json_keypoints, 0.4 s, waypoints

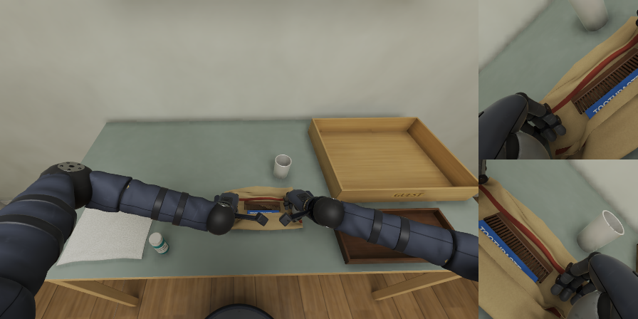R 455 -178 24, 0 0 -100, 97 23 0, 30, tips 15 24 125, 21 70 125, 4 69 125, -13 70 121, -28 71 109. L 445 22 26, 0 0 -100, -100 8 0, 31, tips 15 -24 124, 21 -70 125, 4 -70 125, -12 -70 122, -27 -72 109. Base. Head 0 49. Camera 128 0 673, 66 0 -75, 0 -100 0
{"right": {"points": [455.3, -177.8, 144.2, 430.4, -183.8, 24.3, 479.3, -172.1, 24.1], "thumb": [14.6, 24.2, 124.6], "index": [20.8, 69.7, 125.2], "middle": [4.3, 69.5, 125.2], "ring": [-12.7, 70.2, 121.5], "little": [-27.6, 71.1, 109.3]}, "left": {"points": [444.8, 22.3, 145.7, 419.7, 24.4, 25.7, 470.5, 20.1, 25.8], "thumb": [14.7, -23.8, 124.4], "index": [21.1, -69.6, 125.5], "middle": [3.9, -69.9, 125.0], "ring": [-12.4, -70.3, 121.7], "little": [-27.3, -72.0, 109.4]}, "base": [0.0, 0.0, 0.000], "head": [-0.001, 0.850]}

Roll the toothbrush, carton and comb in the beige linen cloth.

{"right": {"points": [455.7, -178.1, 132.9, 430.3, -184.2, 12.9, 480.4, -172.3, 12.8], "thumb": [14.7, 23.4, 124.6], "index": [20.8, 70.1, 125.9], "middle": [4.3, 70.0, 125.2], "ring": [-13.0, 71.1, 121.4], "little": [-27.6, 72.0, 109.3]}, "left": {"points": [444.9, 23.1, 134.6, 419.2, 25.2, 14.5, 471.2, 20.8, 14.6], "thumb": [14.8, -22.8, 124.4], "index": [21.0, -70.0, 125.4], "middle": [3.9, -70.3, 125.0], "ring": [-12.4, -71.1, 121.7], "little": [-27.0, -72.9, 109.4]}, "base": [0.0, 0.0, 0.001]}
